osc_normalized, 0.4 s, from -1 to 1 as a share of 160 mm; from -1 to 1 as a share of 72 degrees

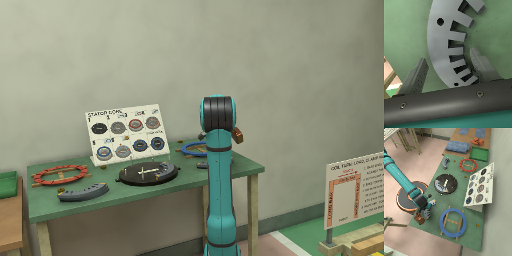R 447 -282 32, 0 0 -100, 99 -16 0, 69. Base. Camera -961 764 641, 82 -52 -24, -55 -84 -5

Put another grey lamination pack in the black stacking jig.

[0.002, 0.002, -0.007, 0.000, 0.000, 0.000, -0.26, 0.000, 0.000, 0.000]
